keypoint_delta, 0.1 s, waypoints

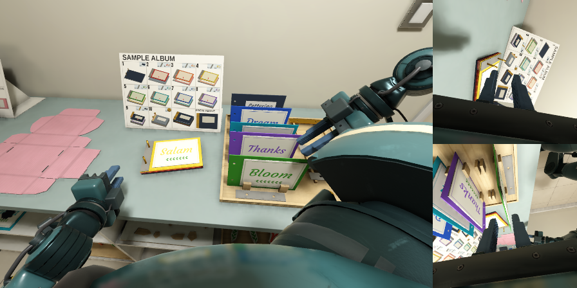R 206 282 288, -57 82 6, -5 3 -100, 25. L -263 377 272, -12 34 93, -4 -94 34, 26. Base. Head -36 44. Camera 486, 0 69 72, 100 0 0

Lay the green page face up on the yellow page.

R508502496502499503499498503 L500501500499498500499498501 B500500500 E504499
